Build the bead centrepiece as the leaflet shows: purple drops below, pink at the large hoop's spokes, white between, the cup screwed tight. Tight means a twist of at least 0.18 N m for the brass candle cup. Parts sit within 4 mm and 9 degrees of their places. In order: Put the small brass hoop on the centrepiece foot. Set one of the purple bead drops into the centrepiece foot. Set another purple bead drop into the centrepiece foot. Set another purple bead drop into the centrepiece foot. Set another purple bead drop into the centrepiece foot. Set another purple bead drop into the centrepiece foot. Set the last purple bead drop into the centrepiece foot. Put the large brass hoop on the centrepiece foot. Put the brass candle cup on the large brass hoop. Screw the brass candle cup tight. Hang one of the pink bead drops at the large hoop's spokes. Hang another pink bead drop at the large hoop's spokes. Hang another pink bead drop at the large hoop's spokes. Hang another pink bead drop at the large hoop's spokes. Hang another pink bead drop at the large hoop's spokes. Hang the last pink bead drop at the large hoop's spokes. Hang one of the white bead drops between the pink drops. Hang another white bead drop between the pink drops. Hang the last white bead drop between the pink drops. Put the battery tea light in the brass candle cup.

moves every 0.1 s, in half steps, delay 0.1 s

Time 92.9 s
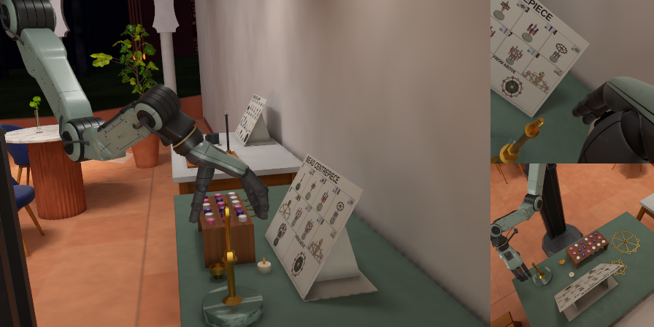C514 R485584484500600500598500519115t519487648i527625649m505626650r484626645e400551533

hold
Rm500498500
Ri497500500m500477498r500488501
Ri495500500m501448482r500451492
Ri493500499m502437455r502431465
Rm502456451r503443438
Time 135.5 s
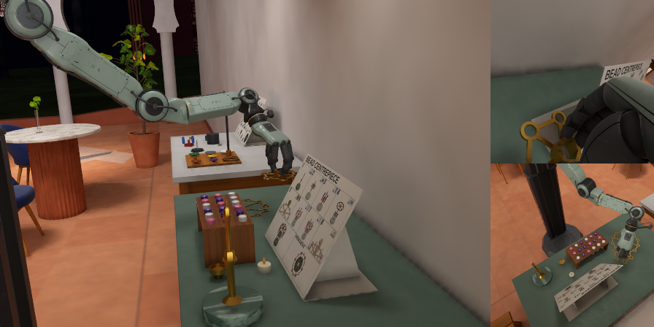C514 R523601635503600497563495423027t520532648i531578650m508578649r487551567e422541618

hold
R494490499
R487480496
R476468492
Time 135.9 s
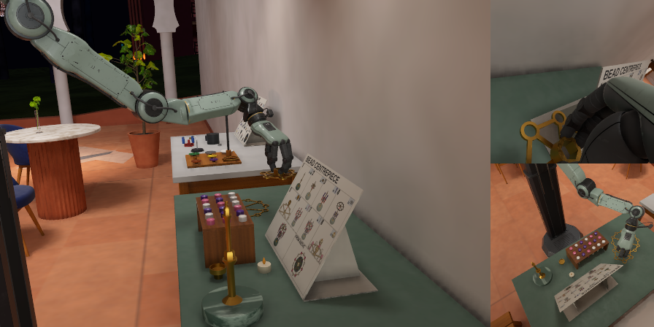C514 R522600635503600497563495423027t520532648i531578650m508578649r487551567e421541618

R466456487
R456446481
R449444472
R447452458
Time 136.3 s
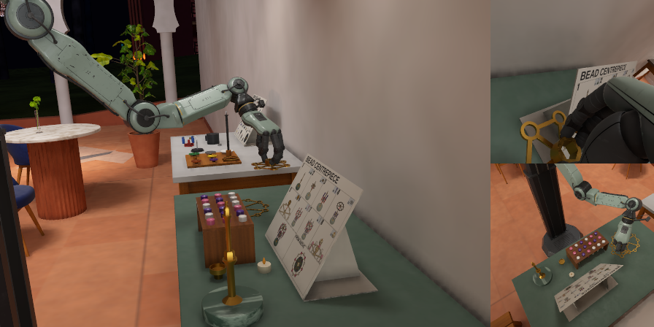C514 R514590631504600497563495423027t520532648i531578650m508578649r487551567e415549615

R447460446498502502500
R453466434
R461468429500502502500
R466472426
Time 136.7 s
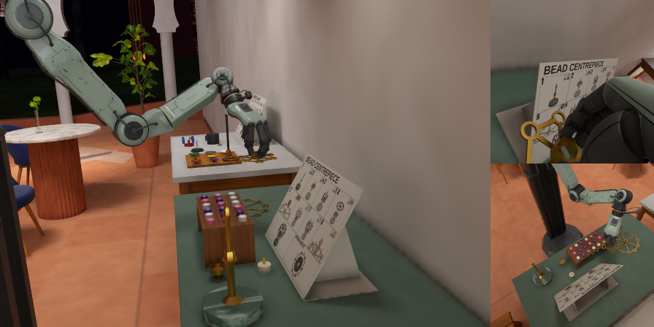C514 R503581619504600497563495422027t520532648i531578650m508578649r487551567e407557609

R468474424
R469476420
R469478420498502500500
R471480420t501518495
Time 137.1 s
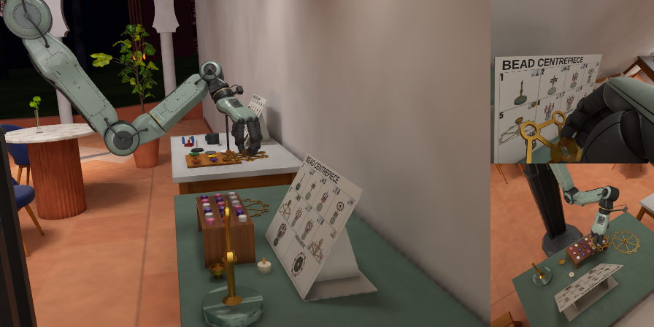C514 R496576602504600497563496422027t520532648i531578650m508578649r487551567e402562600

R471484421
R471488421
R469488420
R469488418
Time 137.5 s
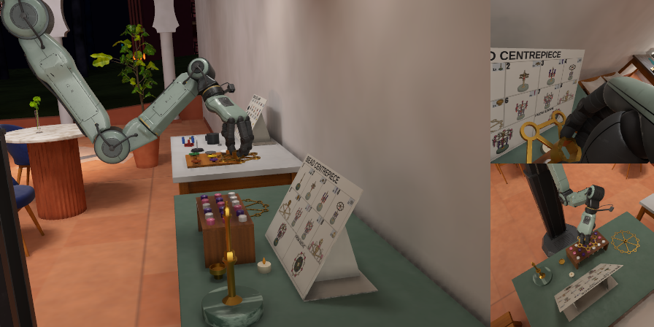C514 R490573584504600497562495422027t520532648i531578650m508578649r487551567e397566593

R471492418
R469492420
R467494422
R469492422
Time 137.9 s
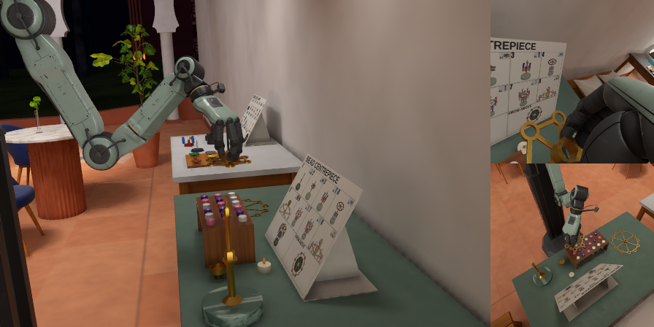C514 R483571566504600497562495422027t520532648i531578650m508578649r487551567e392569585

R469490420
R471490420
R471492421
R473492419
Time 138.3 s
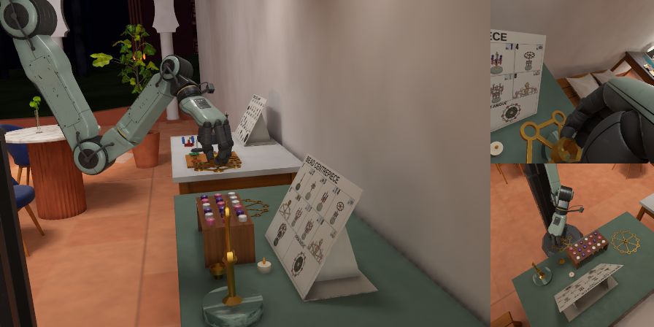C514 R476569548503600497562496422027t520532648i531578650m508578649r487551567e388570579

R475492419
R477494429
R480498440
R488498459
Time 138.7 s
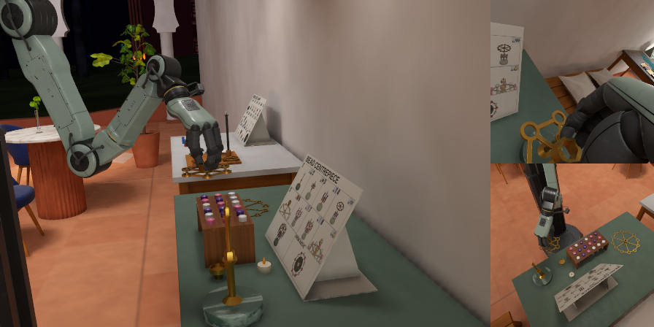C514 R471568531503600497562496422027t520532648i531578650m508578649r487551567e386570573

R492498477
R496498488
hold
hold
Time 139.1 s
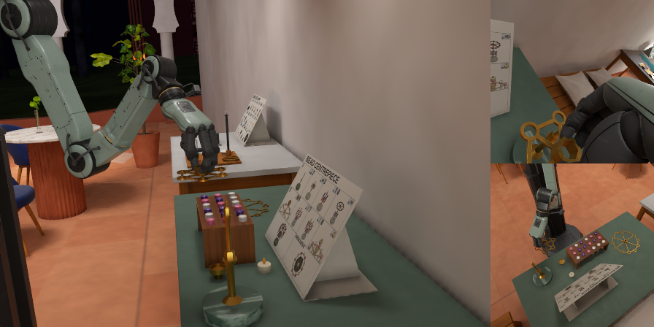C514 R469568526503600497562495422027t520532648i531578650m508578649r487551567e385570571

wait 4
R500500502
hold
hold
hold
R503496493
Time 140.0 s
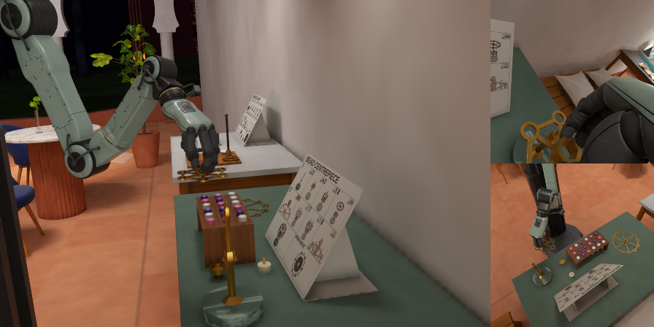C514 R469569526503600497562495422027t520532648i531578650m508578649r487551567e385571571

R506496487
R512498476
R519500465
R523500456
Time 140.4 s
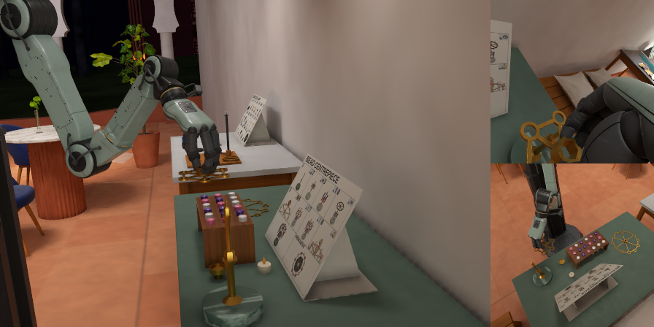C514 R471568523503600497562495422027t520532648i531578650m508578649r487551567e387570569

R526498449
R528500445
R527504443
R527506443
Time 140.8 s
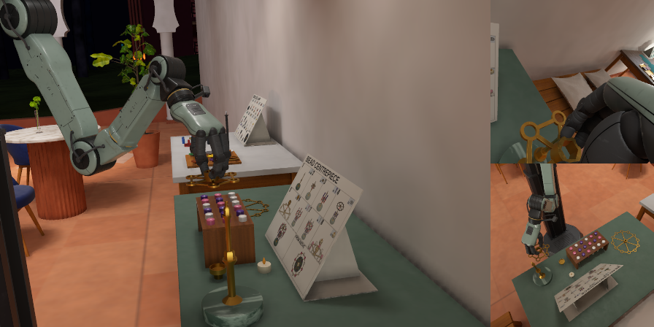C514 R477569512503600497562496422027t520532648i531578650m508578649r487551567e392567564

R528508445
R523512454
R515516467
R509516480
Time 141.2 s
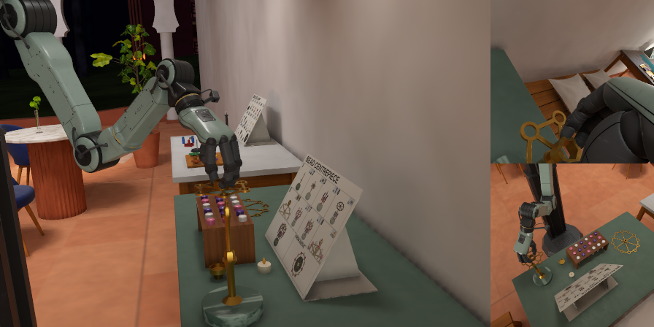C514 R483571500503600497562496422027t520532648i531578650m508578649r487551567e397563558

R504508489
R501502496
hold
hold
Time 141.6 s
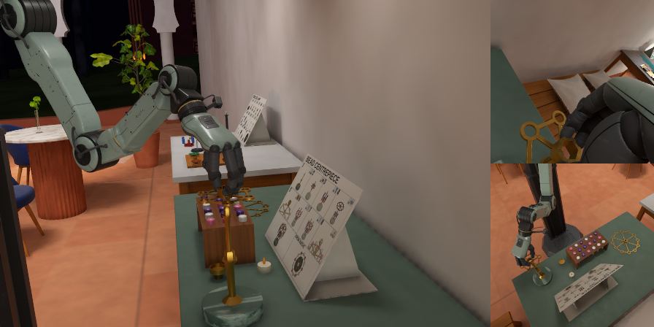C514 R484574497503600497562495422027t520532648i531578650m508578649r487551567e397563557

hold
R500500502
R501504504
R501510504
R500516502
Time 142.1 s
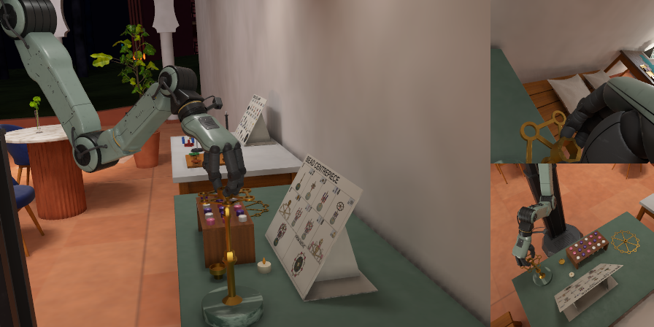C514 R485575497503600497562495422027t520532648i531578650m508578649r487551567e396563557

R500524502
R498528502
R498524500
R500518500
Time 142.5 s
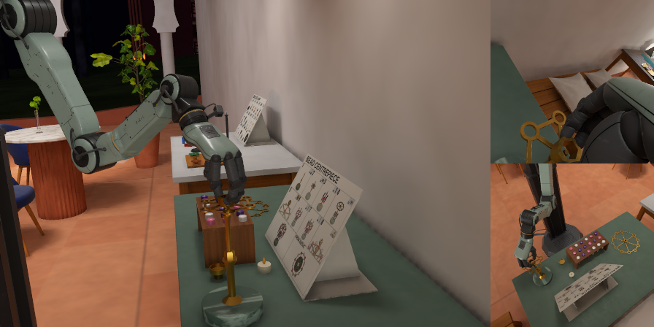C514 R485580498503600497562495422027t520532648i531578650m508578649r487551567e394565559

R500514500
R500508500
R498502500
R498500500
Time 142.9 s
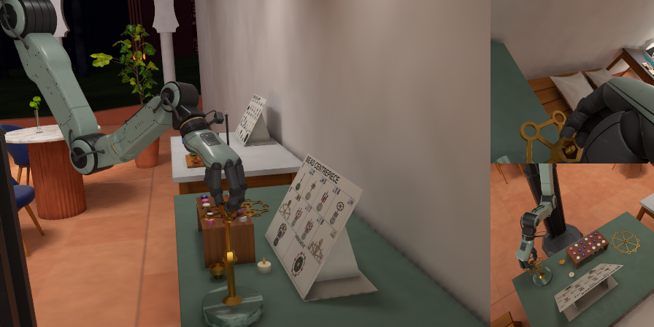C514 R485583497503600497562495422027t520532648i531578650m508578649r487551567e393565559

hold
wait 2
R500500502
R500504502
R500508500
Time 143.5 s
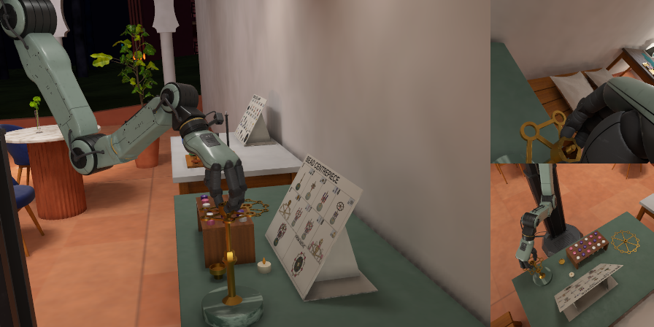C514 R485584498503600497562495422027t520532648i531578650m508578649r487551567e393565559

R500512500
R500514500
R498520500m499494498
R498526498
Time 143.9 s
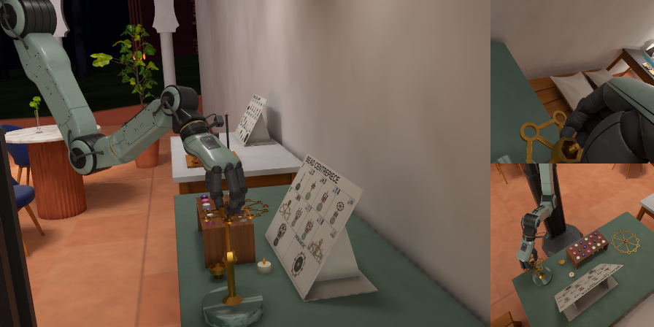C514 R485585498504600496562494422026t520531648i531577650m508577649r487551567e392566560

R498530498
R498536498i499492498m500494499
R498540498
R498544498
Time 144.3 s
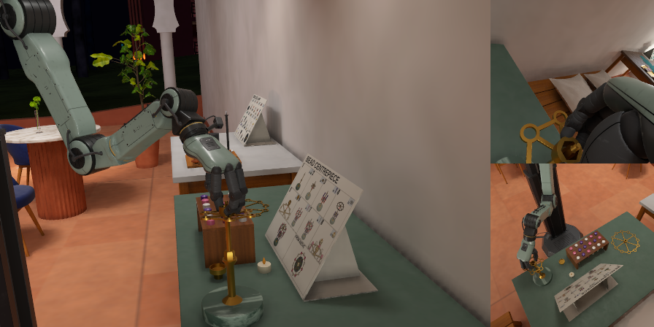C514 R485586498505600495562493422027t520530648i531576649m508576647r487551567e392566560

hold
R496546501
hold
hold
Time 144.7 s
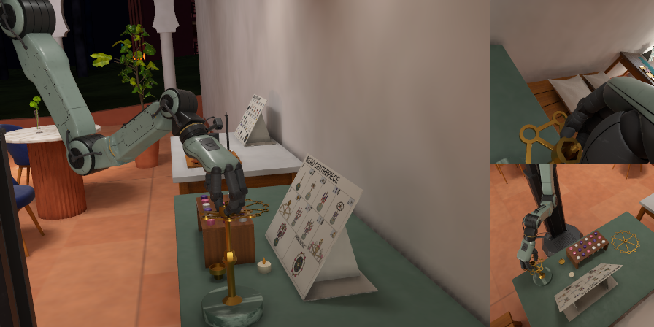C514 R485586498506600494562491422027t520530648i531576649m508576647r487551567e391566561

R496544499
R496540501
R496534501
R496526501
R498514498
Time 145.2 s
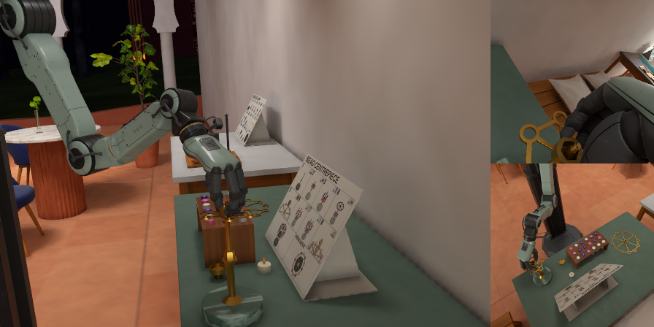C514 R485586498505600494562492422027t520530648i531576649m508576647r487551567e391566561

R498502498
R498496498
R498490498
R498488500
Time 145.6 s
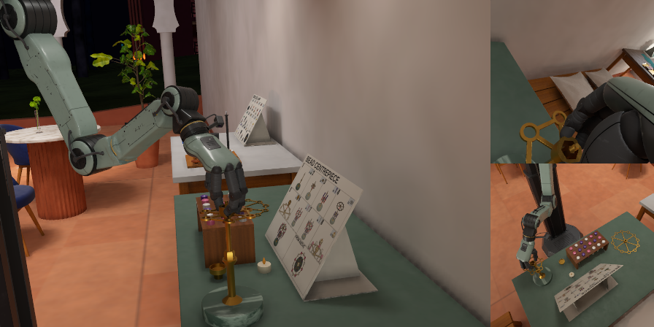C514 R485585497503600496562495422027t520531648i532577650m508577649r487551567e392566560

R500488500
hold
Rm500493497
hold
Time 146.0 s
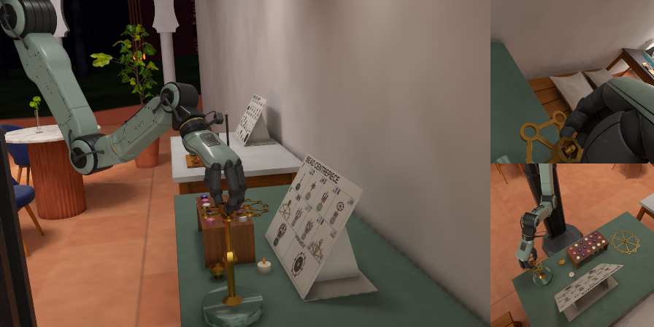C514 R485584497503600496562495422027t520531648i532577650m508577649r487551567e393565559

hold
hold
R500498500502500500500
R500500498504498497500
R498500498505498495500
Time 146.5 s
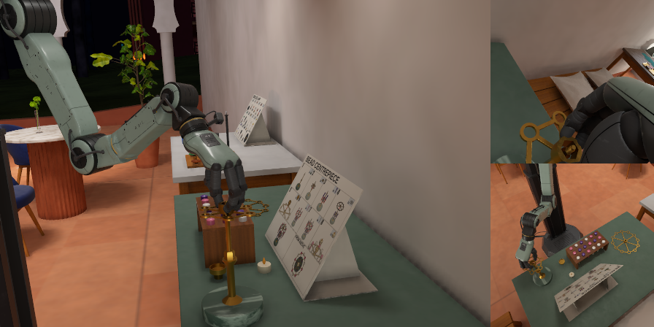C514 R485584497503600497562496422026t520531648i532577650m508577649r487551567e393565559

R498500498505498495500
R498500498506500497500
R500502500504500497500
hold
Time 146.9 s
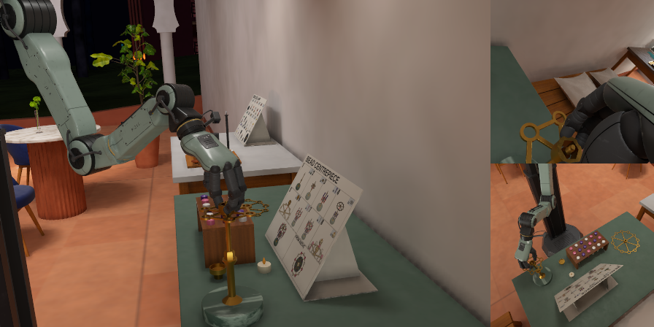C514 R484584497506600501563497422026t520531648i532577650m508577649r487551567e392565558

hold
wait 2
R498500500
R498502500
R498504500
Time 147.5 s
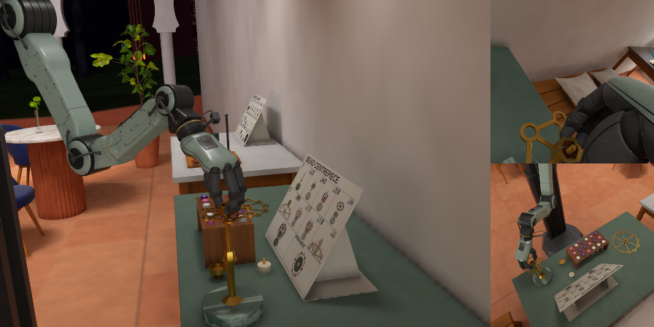C514 R485584497507600502563497422026t520531648i532577650m508577649r487551567e392566558

R498504500502500500500t501518496m500492497
R498504500
R500504500
hold
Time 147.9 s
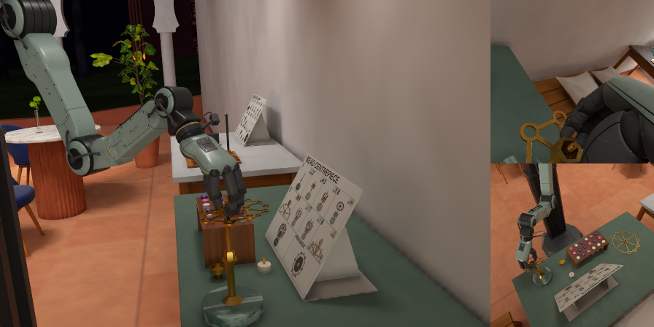C514 R484586497507600503563497422026t520531649i532577650m508577649r487551567e391566558

hold
hold
R500500500
R500502500
R498506500
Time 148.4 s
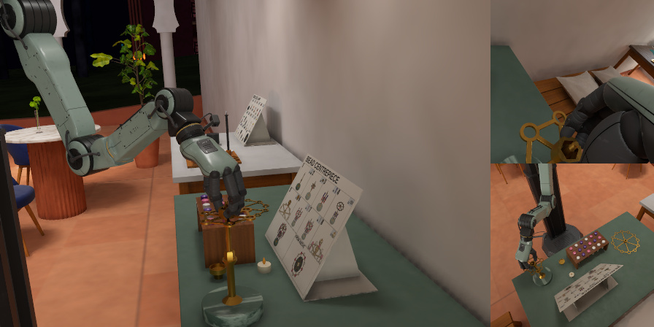C514 R484586497507600503563497422026t520531649i532577650m508577649r487551567e391566558

R498508500
R498510500
R498508500
R500506500
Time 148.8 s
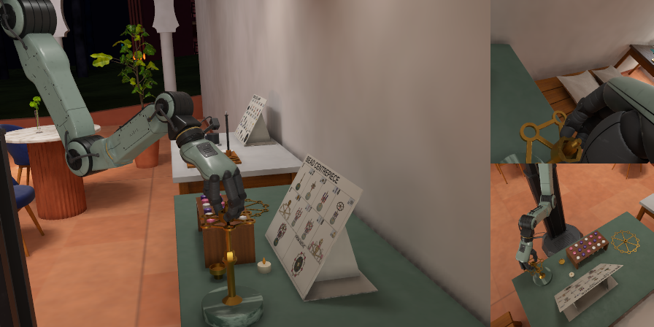C514 R484588497507600503563497422026t520531649i532577650m508577649r487551567e391566559

hold
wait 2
R500500500
R500502502
R498508502
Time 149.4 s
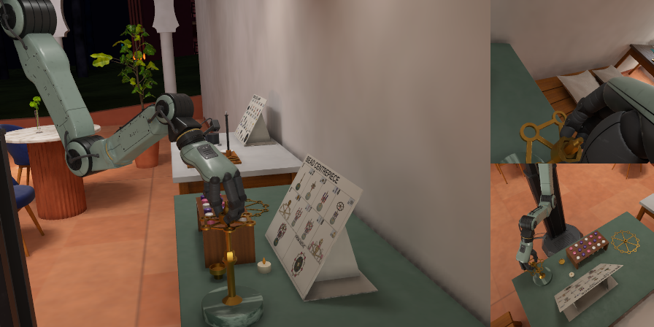C514 R484589497507600503563497422026t520531649i532577650m508577649r487551567e390566559

R498512502m500491496
R500516500
R500520500
R498522500
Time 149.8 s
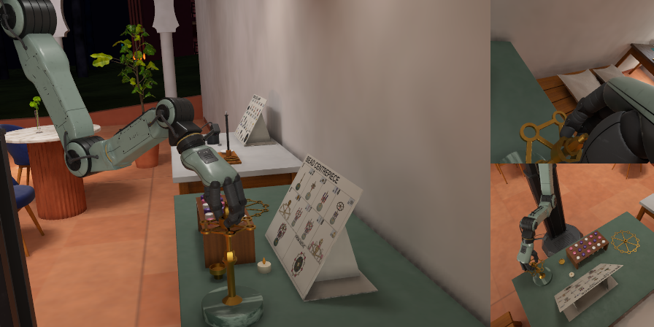C514 R484592497507600503563498422026t520531649i532577650m508577649r487551567e389567559

R498520500
R500516500
R500512500
R500508500
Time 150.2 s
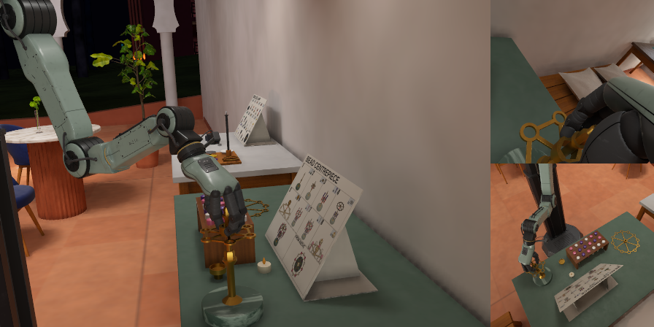C514 R484597497507600503563498422026t520531649i532577650m508577649r487551567e388568560

R498504500
R498502500
hold
hold
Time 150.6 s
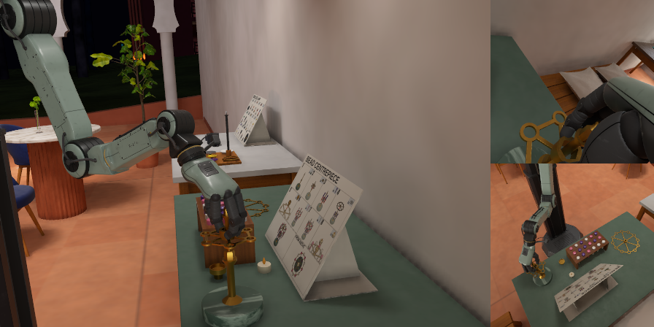C514 R484599497507600503563497422026t520531649i532577650m508577649r487551567e388568561

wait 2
R500502500
R500504500
R500506500
R500510500
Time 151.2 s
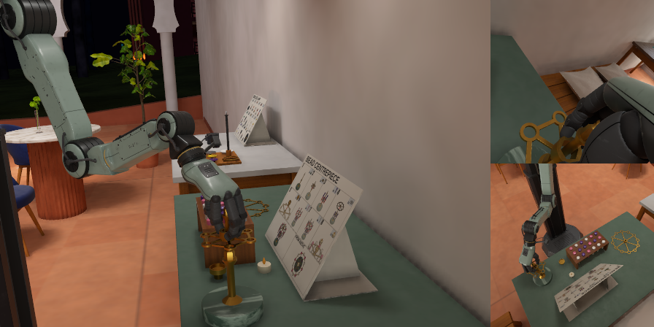C514 R484599497507600503563498422026t520531649i532577650m508577649r487551567e387568561

R500512500
R500510500t503516496i498490497
R500508500
R500504500
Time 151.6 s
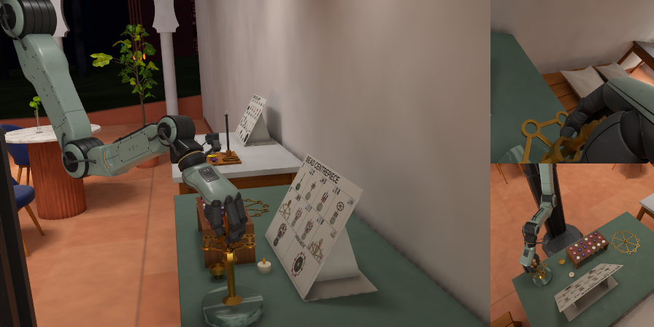C514 R484602497507600503563498422025t519532649i532578650m508575648r487551567e387568561

R500500502
hold
R500498500
hold
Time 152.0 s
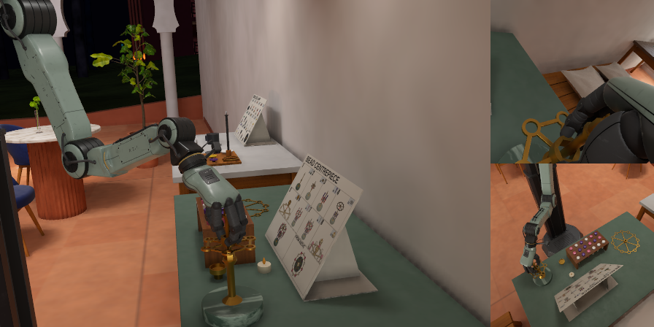C514 R484603497507600503563497422025t520532649i532578650m508575648r487551567e387568561

hold
R500498500500498500500
R500498500500494500500
R500498498502490500500
R499498496504486499500
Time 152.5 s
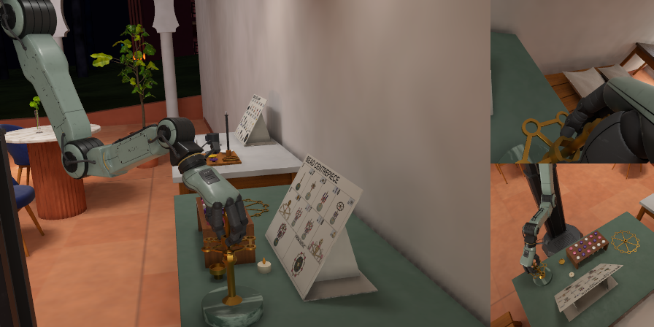C514 R484603497507600503565498424025t520532649i532578650m508575648r487551567e387568561

R499498496506484499500
R499498496506486499500
R500498498504490499500
R500498498502494500500
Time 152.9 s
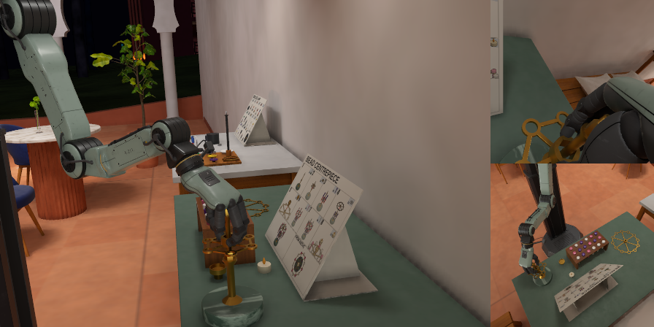C514 R484603496507599508573500432025t520532649i531578650m508575648r487551567e387567558

R500498500500496500500
hold
Rt501516496
hold
hold
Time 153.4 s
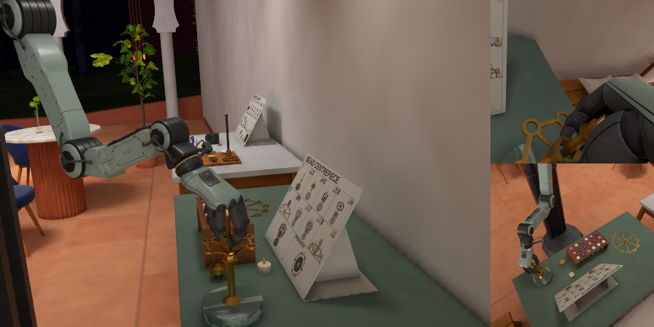C514 R484603496507599508575500434025t520532649i531578650m508575648r487551567e387567558

R500500500
R500502500
R498502500
R498502500
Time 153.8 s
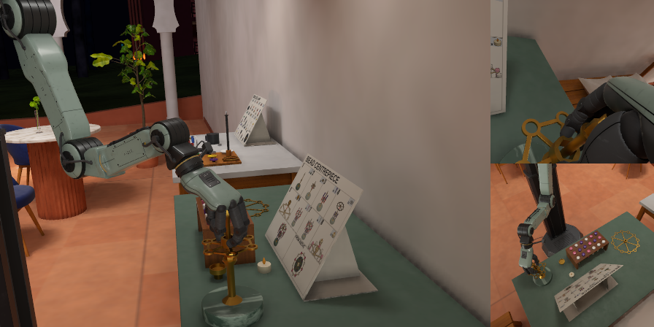C514 R484603496507599508575500434025t520532649i531577650m508575648r487551567e387567558

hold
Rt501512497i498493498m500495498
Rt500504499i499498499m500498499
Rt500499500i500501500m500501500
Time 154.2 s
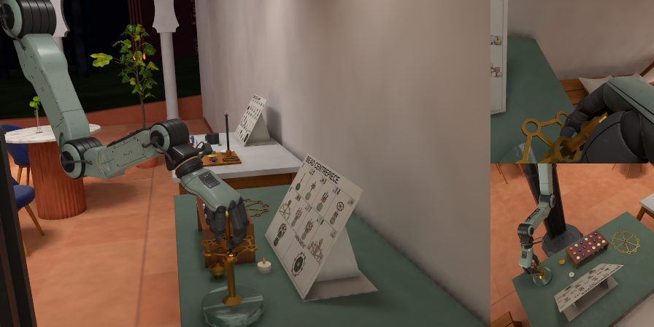C514 R484604496507599508575500434025t520532649i531578650m508575648r487551567e387567558

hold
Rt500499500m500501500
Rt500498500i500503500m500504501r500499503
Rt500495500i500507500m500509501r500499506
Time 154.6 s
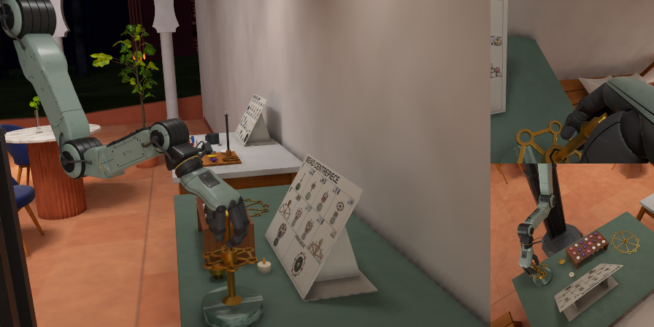C514 R484604496507599508575500434028t520530649i531579650m508576648r487551568e387567558

Rt500493500i500509500m500511501r500499506
Rm500508501r500499507
Rr500499506
Rm500502500r500499505
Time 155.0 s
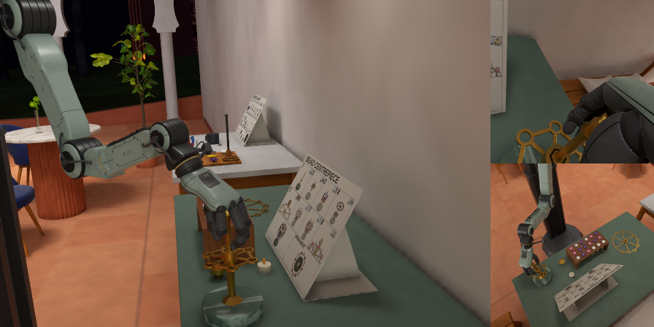C514 R484604496507599508575500434044t520524649i531588650m508587650r487549576e387567558

Ri499500500m500501500
hold
hold
R500492500
R500482502i500501500m500501500
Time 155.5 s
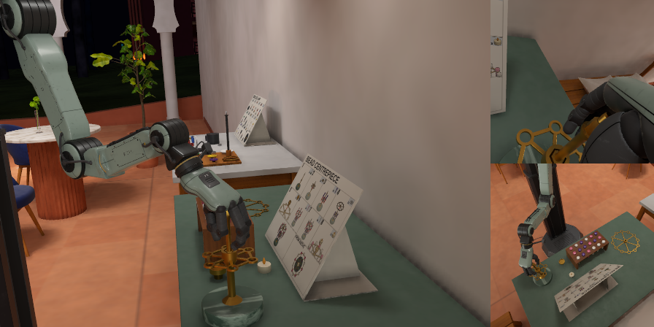C514 R484604496507599508575500434046t520523649i530588650m508589650r487549580e387567558

R500462500498500500500
R500446500
R502428500498498502500
R502418502496498503500
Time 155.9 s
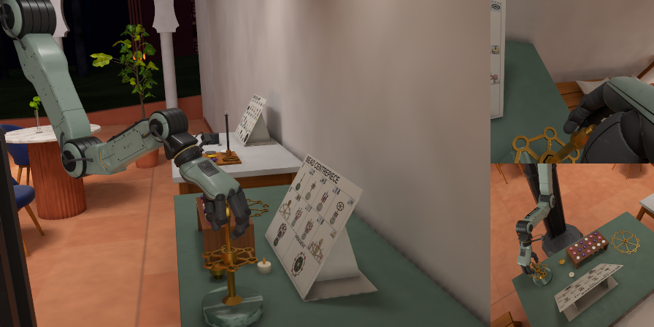C514 R484596496507600507575500434047t520523649i530589650m508589650r487549580e388567557

R503416506496496503500
R501420516497494505500
R495438533497494507500
R490460552495494507500
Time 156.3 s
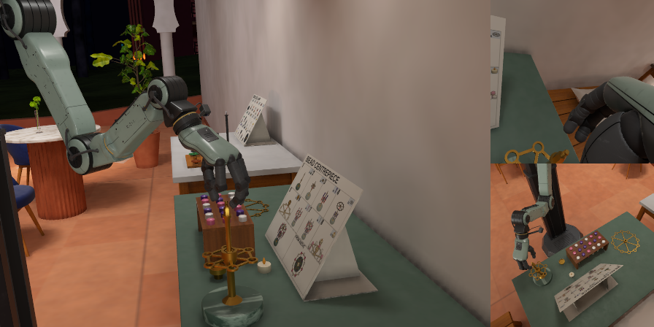C514 R485578498505600504577499436047t520523649i530589650m508589650r487549580e394563554

R485482569497494505500
R478500578498496502500
R477508583498498502500
R479510584498498502500
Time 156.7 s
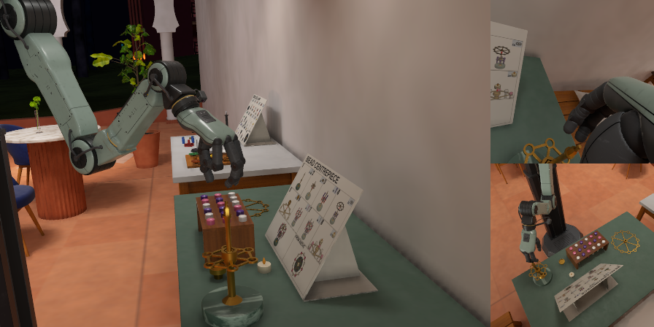C514 R481572512502600501579499439047t520523649i530589650m508590650r487549580e392566560

R483510584
R482510582502498502500t500501500i500499500m500499500
R484512581502496502500
R484518581
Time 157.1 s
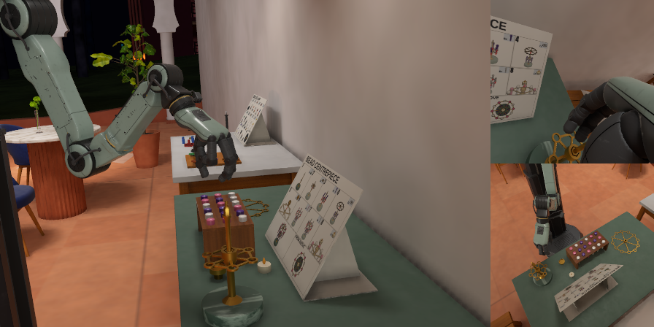C514 R477574530501600500580499440047t520523649i530589650m508589650r487549580e386570570

R482522580500498502500
R482524578500498502500
R484526575
R486526575502498500500
